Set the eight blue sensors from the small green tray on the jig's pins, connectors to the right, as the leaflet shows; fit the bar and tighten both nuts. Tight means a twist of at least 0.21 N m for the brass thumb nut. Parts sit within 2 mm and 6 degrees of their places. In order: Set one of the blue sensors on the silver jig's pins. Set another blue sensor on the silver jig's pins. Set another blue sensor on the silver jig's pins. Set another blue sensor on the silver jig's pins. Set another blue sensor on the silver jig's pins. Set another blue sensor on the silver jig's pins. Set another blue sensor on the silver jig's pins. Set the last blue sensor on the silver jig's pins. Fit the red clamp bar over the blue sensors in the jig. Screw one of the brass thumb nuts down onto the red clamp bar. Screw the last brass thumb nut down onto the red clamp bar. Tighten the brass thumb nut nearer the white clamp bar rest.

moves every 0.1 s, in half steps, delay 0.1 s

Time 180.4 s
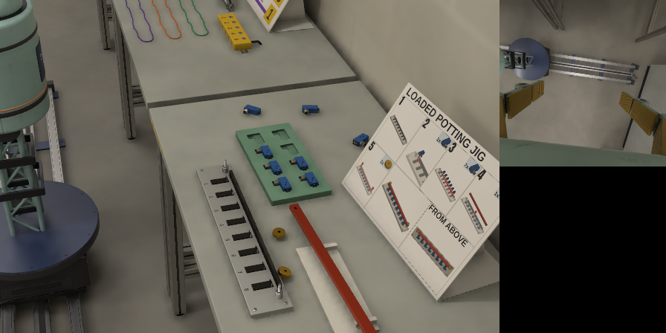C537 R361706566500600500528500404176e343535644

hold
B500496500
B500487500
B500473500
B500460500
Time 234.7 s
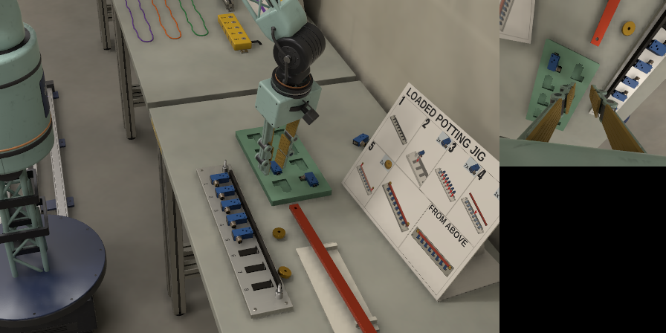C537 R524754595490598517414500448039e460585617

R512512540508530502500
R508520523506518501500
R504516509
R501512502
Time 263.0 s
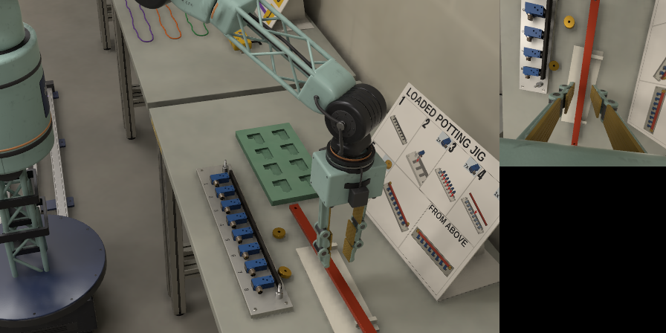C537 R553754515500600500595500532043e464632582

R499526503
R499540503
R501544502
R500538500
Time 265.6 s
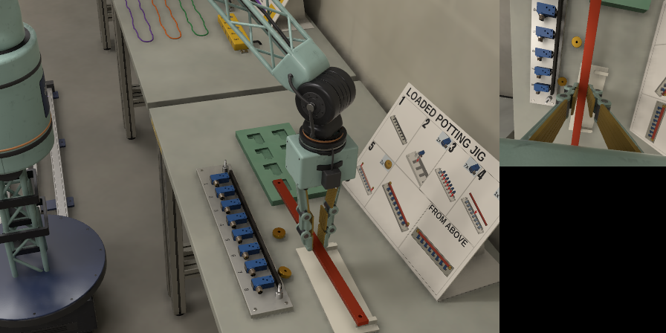C537 R538752528502600497595499530021e455601591

R403494582503502505500
R403496582503504505500
R415500574
R428502561
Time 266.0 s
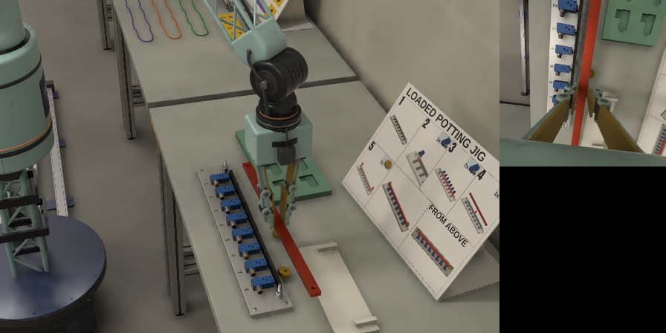C537 R520751543503600496596498528021e448586597

R451508542504502507500
R472516523
R489516509
R498512501
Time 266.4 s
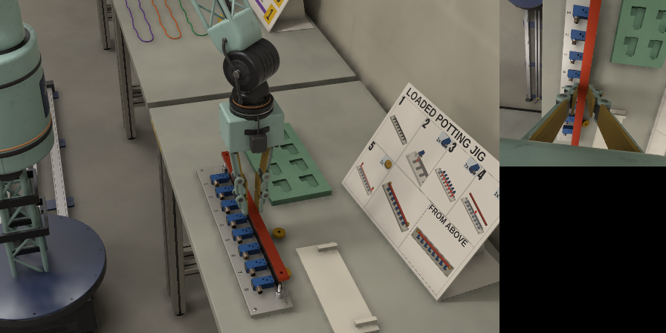C537 R509753553502600497596499527021e445579600

R502504499
hold
hold
hold
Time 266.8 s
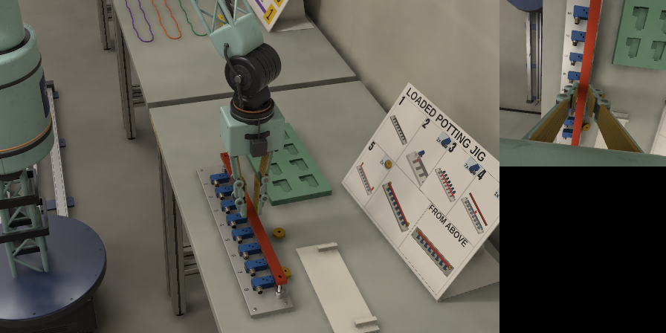C537 R509755553501600498596500527021e446580600

R500500500
R500504500
R500506500
R500506500
R500506500
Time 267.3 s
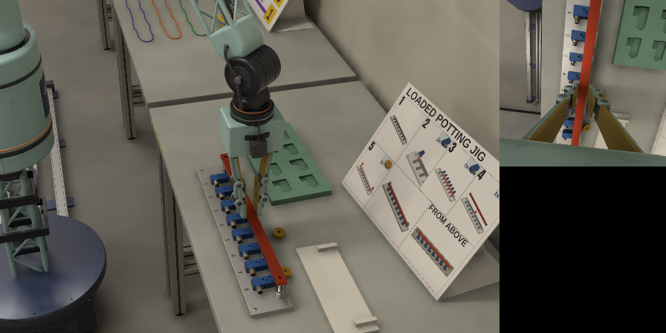C537 R509756553501600498596500527021e446581599

R500508500
R500508500
R500508500
R502508499
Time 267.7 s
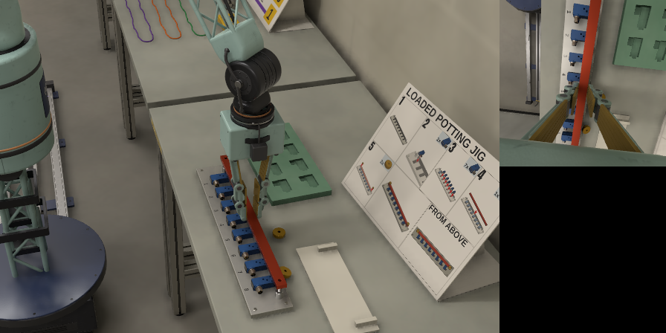C537 R509758553500600498596500527021e447582599

R500508500499500498500
R499504498502500499500
hold
R500498500503500501500
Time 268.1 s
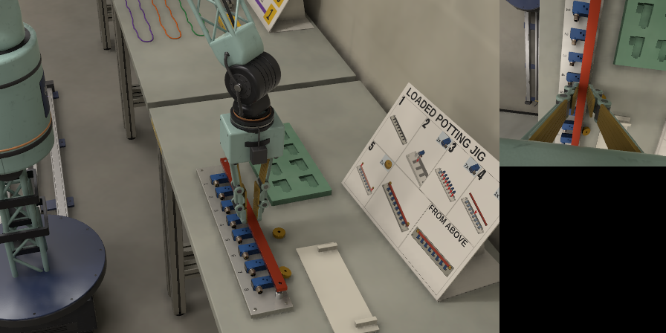C537 R509759553501600499596500527021e448583598

hold
hold
hold
R500502500
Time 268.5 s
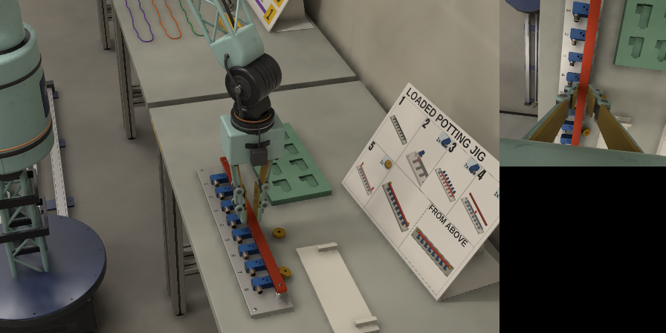C537 R509759553500600500596500527021e447584597

R500508500
R500512500
R500512500500500500514
R500506500500500500508
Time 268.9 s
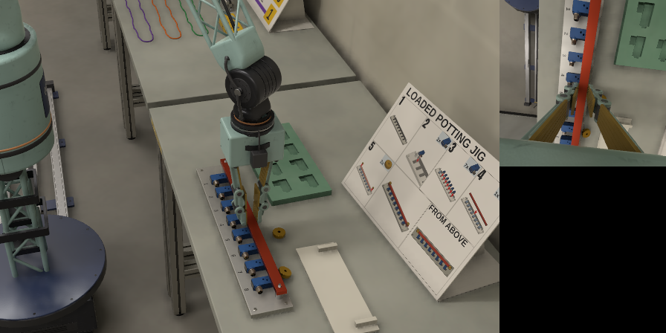C537 R509761553500600500596500527021e448585597

hold
hold
hold
hold
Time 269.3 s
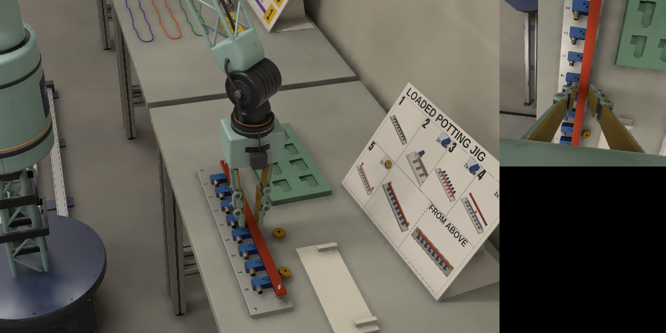C537 R509762553500600500596500527030e448586597

R500498500
R500490500
R502474499498502501500
R504460495498508501500
R509458484498522504500
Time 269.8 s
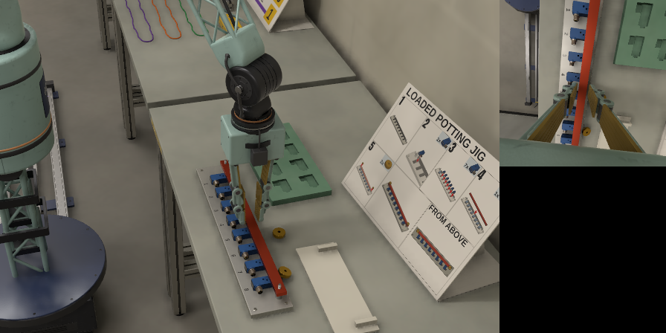C537 R509757553500600499597500525030e447583598

R517466472498536508516
R526484461496550512500
R533496452493562514500
R536500447490570514500
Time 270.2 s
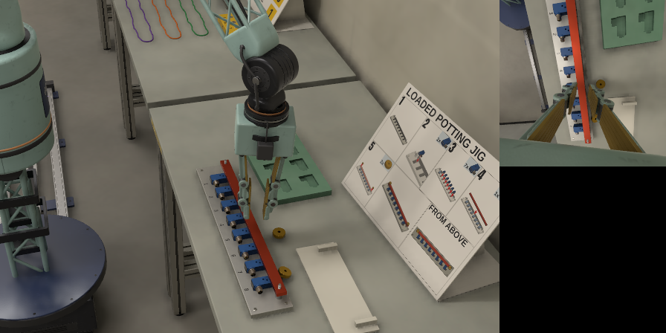C537 R514752545492600498599508490041e450587597

R537502444487572516500
R537504444484572516500
R540504442480574513500
R539504440476574514500
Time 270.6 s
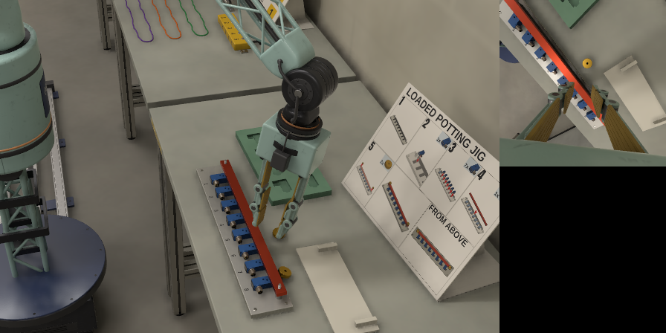C537 R522752533480598497578514439046e458604593

R539504440473574513500
R538512445473568511500
R532520454475556510500
R522532468481540508500
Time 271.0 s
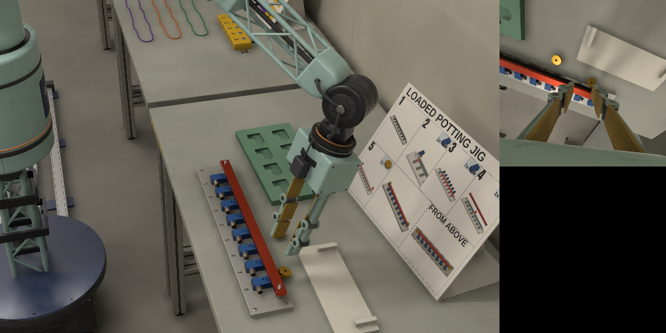C537 R529752523470595494542508409046e465621589

R514544481486524504500
R505540489491510501500
R503524498496502501500
R502512499
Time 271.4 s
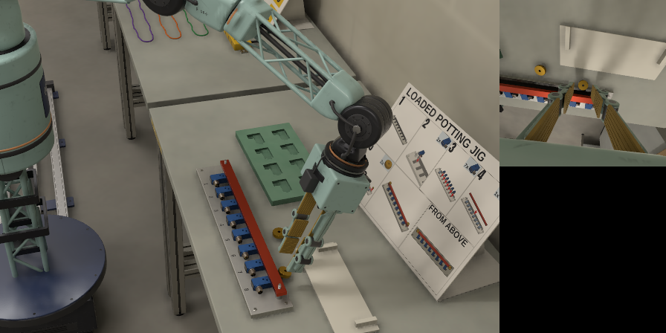C537 R531760519465594493526502404046e469638587

hold
hold
hold
R498504501
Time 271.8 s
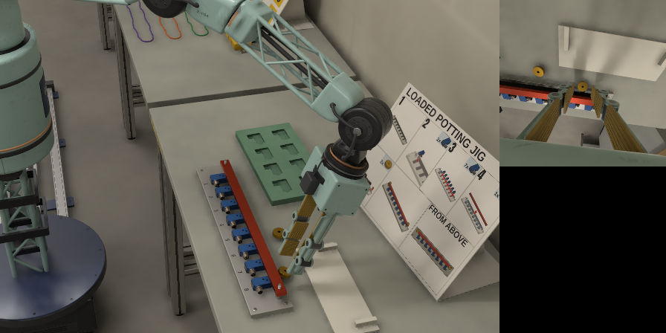C537 R531761519465593492527502404046e470639588

R496512501
R492524498
R488534496
R489530498
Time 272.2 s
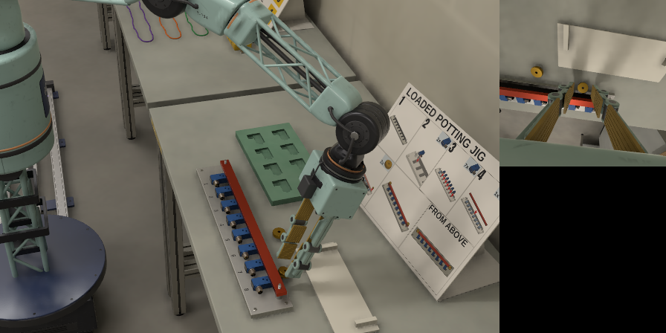C537 R530764519465593492527502404046e469640587

R494516499
R497506499
hold
R500500500
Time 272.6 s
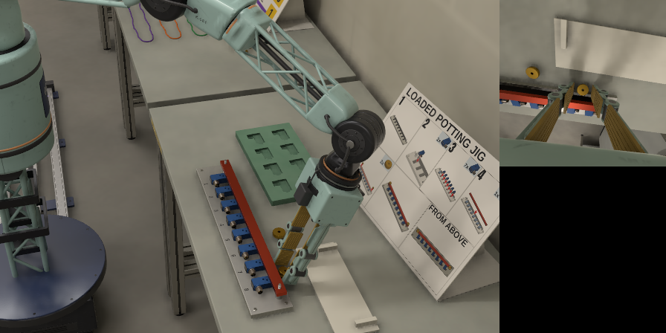C537 R529768519465594492527502404046e469641587

R500500500500500500469
hold
hold
hold
hold
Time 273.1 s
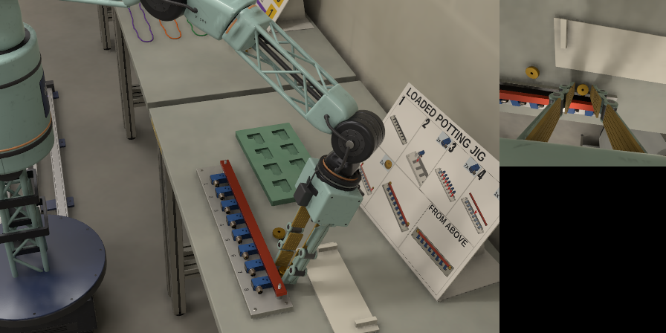C537 R529768519466594492527502404035e469641587

hold
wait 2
R501496502
R500488500
R500466500
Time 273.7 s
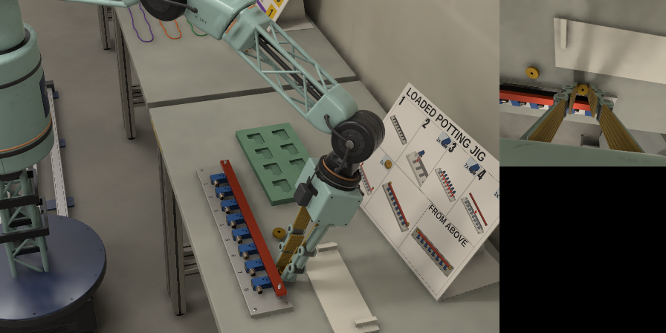C537 R529768519465594492527502404029e469640587

R499446498502496499500
R499432496506484498500
R498434489512470497500
R493454483519454497500
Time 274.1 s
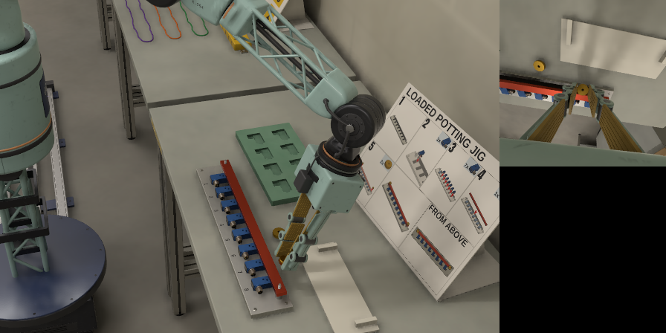C537 R529758518467594491532502405029e467632587

R492476477524440493500
R493496476523432492500
R493496476520432491500
R494496477519432489500
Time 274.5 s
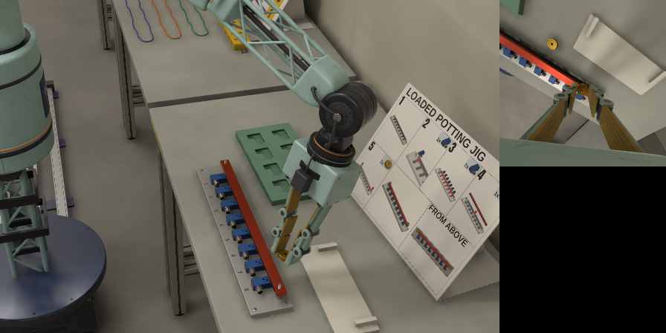C537 R527751514474596494568514428029e462624584

R493500476518432488500
R493500476515430487500
R492498477514430488500
R492496477512430489500
